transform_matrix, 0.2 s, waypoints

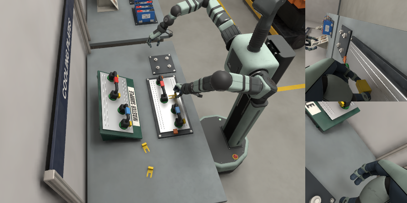R 512 -412 151, 0 0 -100, 100 1 0, 35, tips 13 15 105, 20 63 105, 5 63 106, -8 34 55. L 436 -27 58, 43 0 -90, 0 100 0, 13, tips 13 -22 104, 13 -56 106, 5 -38 53, -9 -36 47. Base. Camera 739 852 1199, -10 -59 -80, -99 17 0
right matrix: -0.008 1.000 0.001 0.512 1.000 0.008 0.001 -0.412 0.001 0.001 -1.000 0.151; gripper: 0.035; thumb: 0.013 0.015 0.105; index: 0.020 0.063 0.105; middle: 0.005 0.063 0.106; ring: -0.008 0.034 0.055
left matrix: -0.904 0.001 0.427 0.436 0.000 1.000 -0.002 -0.027 -0.427 -0.002 -0.904 0.058; gripper: 0.013; thumb: 0.013 -0.022 0.104; index: 0.013 -0.056 0.106; middle: 0.005 -0.038 0.053; ring: -0.009 -0.036 0.047
base: 0.000 0.000 0.000

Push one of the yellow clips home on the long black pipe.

right matrix: -0.008 1.000 0.001 0.512 1.000 0.008 -0.001 -0.412 -0.001 0.001 -1.000 0.151; index: 0.020 0.062 0.105
left matrix: -0.901 0.010 0.433 0.443 0.004 1.000 -0.015 -0.022 -0.433 -0.012 -0.901 0.057; gripper: 0.000; thumb: 0.014 -0.034 0.101; index: 0.014 -0.044 0.102; middle: 0.005 -0.037 0.053; ring: -0.009 -0.035 0.047
